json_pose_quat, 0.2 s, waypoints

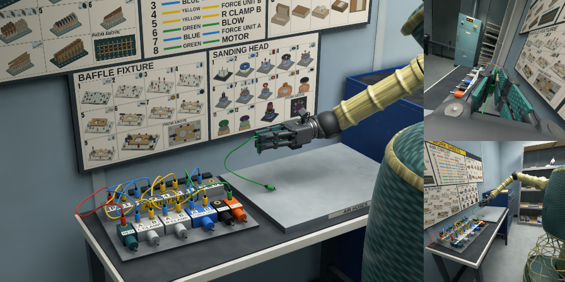R 783 -215 196, 24 97 -2, 97 -24 0, 12. Base. Camera -415 922 931, 72 -57 -41, -63 -78 -2
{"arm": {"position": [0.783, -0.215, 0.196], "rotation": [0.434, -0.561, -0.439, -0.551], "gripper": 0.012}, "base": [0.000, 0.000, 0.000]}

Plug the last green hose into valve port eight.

{"arm": {"position": [0.802, -0.177, 0.167], "rotation": [0.431, -0.563, -0.438, -0.552], "gripper": 0.000}}
